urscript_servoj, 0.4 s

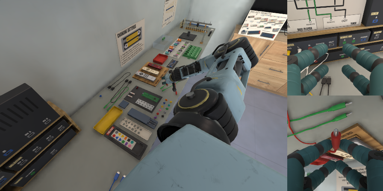R joints 46 99 -97 84 28 -12 2, 348 -708 910, 50 -42 -76, 64 76 0, 7, tips 18 -11 131, 19 13 131, -19 7 131, -19 -6 130. L joints 51 132 -105 140 -104 -30 -94, 343 403 1090, 94 -17 -31, -17 -98 0, 20, tips 19 18 131, 19 -18 131, -19 -18 131, -19 19 131. Torso joints 805. Base. Head -54 49. Camera 96 -64 1503, 38 -54 -75, -81 -58 0
servoj([0.8055, 1.7245, -1.6887, 1.4690, 0.4801, -0.2048, 0.0343]) # right
rq_move(238) # right
set_thumb([0.018, -0.011, 0.131]) # right
set_index([0.019, 0.013, 0.131]) # right
set_middle([-0.019, 0.007, 0.131]) # right
set_ring([-0.019, -0.006, 0.130]) # right
servoj([0.8931, 2.3069, -1.8323, 2.4410, -1.8214, -0.5211, -1.6379]) # left
rq_move(210) # left
set_thumb([0.019, 0.018, 0.131]) # left
set_index([0.019, -0.018, 0.131]) # left
set_middle([-0.019, -0.018, 0.131]) # left
set_ring([-0.019, 0.019, 0.131]) # left
set_torso([0.805])
set_base([0.000, 0.000, 0.0000])
set_head([-0.9479, 0.8500])

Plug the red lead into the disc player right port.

servoj([0.7641, 1.7356, -1.6389, 1.4724, 0.5617, -0.2034, -0.0439]) # right
rq_move(255) # right
set_thumb([0.018, -0.006, 0.129]) # right
set_index([0.019, 0.005, 0.128]) # right
set_middle([-0.019, 0.001, 0.128]) # right
set_ring([-0.019, 0.000, 0.127]) # right
rq_move(211) # left
set_middle([-0.019, -0.019, 0.131]) # left
set_base([0.000, 0.000, -0.0005])
